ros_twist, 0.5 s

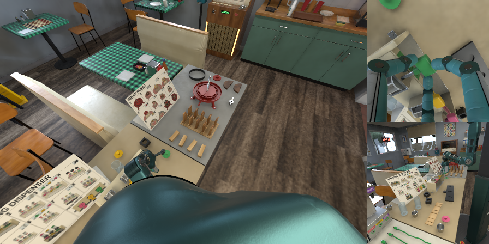R 382 33 152, -1 -1 -100, -89 45 0, 32, tips 0 -29 152, 14 8 148, -24 14 152. Base. Head -25 55. Camera 95 -30 923, 52 -24 -82, -42 -91 0

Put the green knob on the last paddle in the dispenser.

twist: {linear: {x: 0.023, y: 0.018, z: -0.001}, angular: {x: 0.00, y: 0.00, z: 0.00}}
gripper: {position: 0.017}
thumb: {thumb_x: -0.002, thumb_y: 0.002, thumb_z: 0.000}
index: {index_x: 0.000, index_y: 0.000, index_z: 0.000}
middle: {middle_x: 0.000, middle_y: 0.000, middle_z: 0.000}
cmd_vel: {linear: {x: 0.000, y: 0.000}, angular: {z: 0.000}}
head: {pan: 0.00, tilt: 0.00}
